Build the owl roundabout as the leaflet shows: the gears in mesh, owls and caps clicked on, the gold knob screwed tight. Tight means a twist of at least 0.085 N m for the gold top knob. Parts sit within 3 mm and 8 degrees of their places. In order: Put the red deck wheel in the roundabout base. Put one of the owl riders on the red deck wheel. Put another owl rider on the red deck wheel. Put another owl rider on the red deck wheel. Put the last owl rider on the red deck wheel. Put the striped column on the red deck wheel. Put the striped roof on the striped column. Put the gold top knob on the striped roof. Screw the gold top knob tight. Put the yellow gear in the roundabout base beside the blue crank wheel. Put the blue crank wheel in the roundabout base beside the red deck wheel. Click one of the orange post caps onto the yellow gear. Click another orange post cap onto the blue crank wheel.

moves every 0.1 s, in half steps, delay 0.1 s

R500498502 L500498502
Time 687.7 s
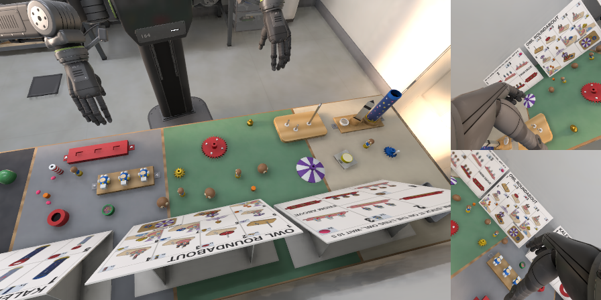C560 R421612348500600500538500407081t513490603i518589604m503590605r489590602l476588586e341585390 L532605394500600500462500593080t513510603i518411604m503410605r489410602l476412586e541555489

hold
Ri501500500r500491501l500498501
Rm501500500r500464495l502480506
Ri502500500m502500500r502446473l505455497 L498500502
Rr502457456l506449473
Rl503468461
R498500502l502490471
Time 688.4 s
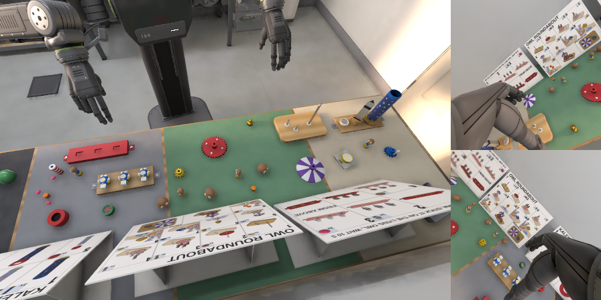C560 R421612348500600500538500407081t513490603i520589604m505590605r491536577l481542582e341585390 L532605394500600500462500593080t513510603i518411604m503410605r489410602l476412586e541555489

Rl500500486
Rr500500496
Rr500500498l500500498
Rr500500498l500500499 Li501500500r500509501l500502501
Rr500500499 Lm501500500r500536496l502520506
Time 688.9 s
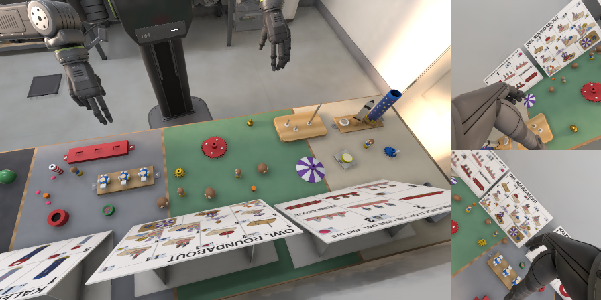C560 R421612348500600500538500407081t513489603i520589604m505590605r491533557l482532551e341585390 L532605394500600500462500593080t513510603i518411604m503410605r489412602l476413586e541555489

Li502500500m502500500r502554473l505545497
Lr502544457l506551473
Rr500501499 Lr502520462l503532461
Ll502510471
hold
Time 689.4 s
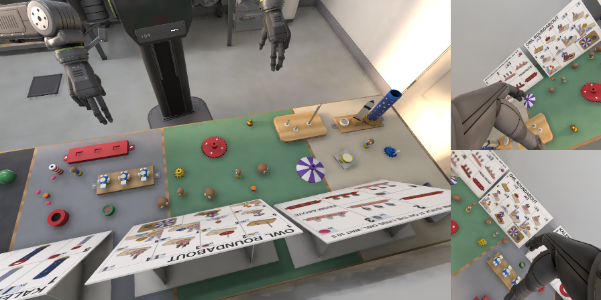C560 R421612348500600500538500407081t513489603i520589604m505590605r491534556l482532550e341585390 L532605394500600500462500593080t513510603i520411604m505410605r491467561l482468558e541555489

Lr500499496l501500495
L502498504r500500498l500500498
L516498510498494502500r500500498l500500498
L538498520494486506500r500500499l500500499
L566500533488474512500e519528546
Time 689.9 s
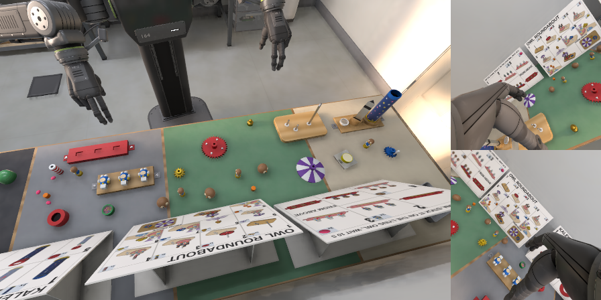C560 R421612348500600500538500407081t513489603i520589604m505590605r491534555l482532550e341585390 L534605394499600500460500592080t513511603i520411604m505410605r492467556l482467551e542556491

L593506547482464518500l500500499e527544566
L611520561478454526500e533562582
L621540571476446536500e537586592
L617566571473444544500e539612592
L599596563473444554500e541646582
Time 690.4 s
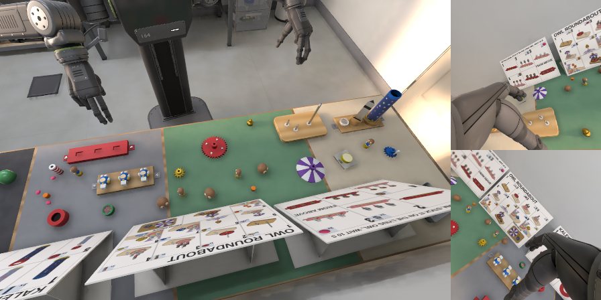C560 R421612348500600500538500407081t513489603i520589604m505590605r491534555l482532550e341585390 L552608403485598485438503578080t513511603i520411604m505410605r492467556l482467550e547565503

L569624541473450560500e539672562
L528646510475458564500e534688530
L486656472479472560500e526688494
L443654435485488552500e517678452
L405640403490506538500e511662416
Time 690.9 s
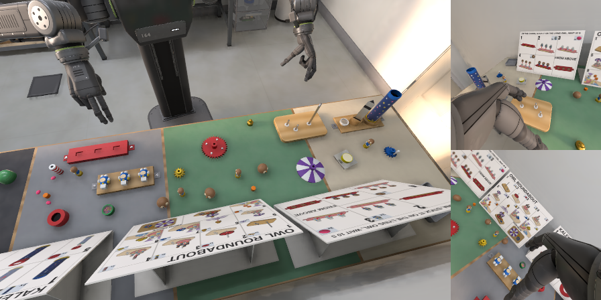C560 R422612348500600500538500407081t513489603i520589604m505590605r491534555l482532550e341585390 L561632407457581460420485557080t513511603i520411604m505410605r492467556l482467550e554597514

L373616378492520524500e505636382
L346592362494532510500e498602358
L326566360496540498500e492568342
L316544366496546486500e484538334
L317526378496548476500e478508334
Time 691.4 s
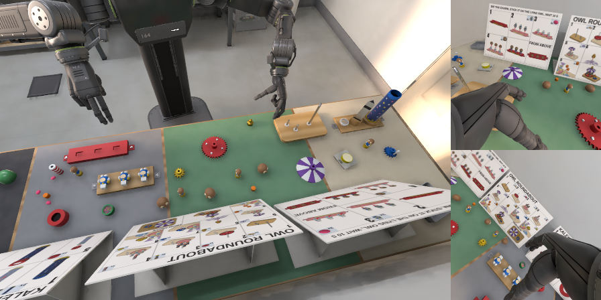C560 R421612348500600500538500407081t513489603i520589604m505590605r491534555l482532550e341585390 L531654381440573468434478572080t513511603i520411604m505410605r492467556l482467550e555624487

L327512394496546468500e472484340
L345504414496544462500e470466358
L367498432494538460500e466454372
L393494447494534462500e469450396
L420494461494526466500e471454418
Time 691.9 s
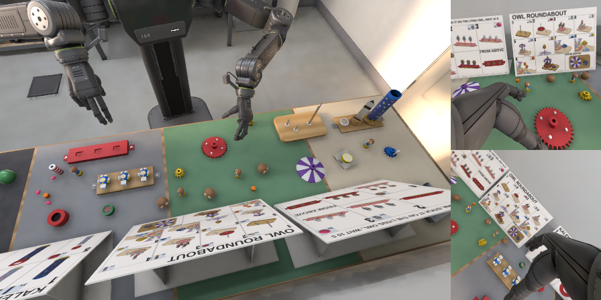C560 R421612348500600500538500407081t513489603i520589604m505590605r491534555l482532550e341585390 L502656363451585482454493589080t513511603i520411604m505410605r492467556l482467550e549619460

L444494475496520472500e475460438
L466496484498512482500e484474462
L482496492498508490500e490484478
hold
hold
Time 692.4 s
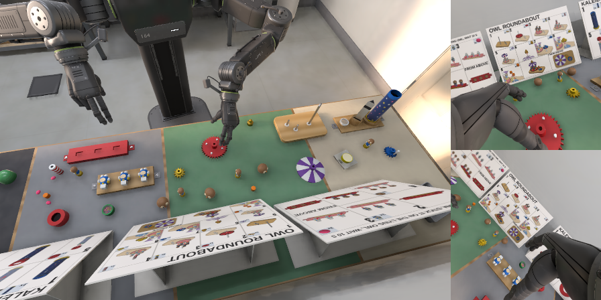C560 R421612348500600500538500407081t513489603i520589604m505590605r491534555l482532550e341585390 L495656360461591484462500593080t513511603i520411604m505410605r492467556l482467550e546614452

hold
hold
hold
L500498504
hold
hold
L500498504
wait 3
R508504498t500505501i500492501m500495500 L500502502t500495501i500508501m500505500
R518512492t500510501i500487501m500489500e516494492 L498504502t500490501i500513501m500511500
R530526480500502500500t500511501i500487500m500488500e528484488 L498510502t500489501i500514501m500512500
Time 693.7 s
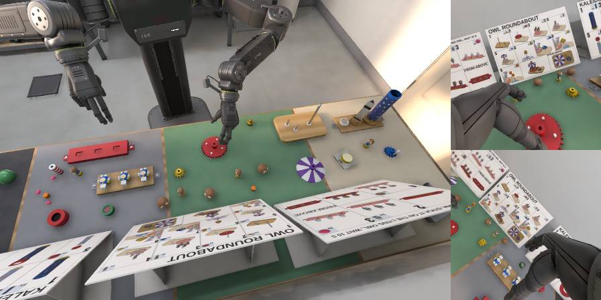C560 R422612348500600500538500407080t513492604i520584605m505587605r491534555l482532550e341585390 L495656360461591484463500593080t513508604i520416605m505413605r492467556l482467550e546613452

R542538469t500513500i500489500m500488500e540474484 L496514502t500487500i500511500m500512500
R552548459t500512500i500488500m500488500e552468479 L496518502t500488500i500511500m500512500
R559556453498502500500t500512500i500495500m500488500e564476473 L494522500t500488500i500510500m500512500
R565560449498504500500t500506500i500495500m500495500e572490467 L492524500t500494500i500502500m500502500
R567562449t500504500i500496500m500495500e574504465 L492524500t501481497i499508498m500508498r500499498l500500498
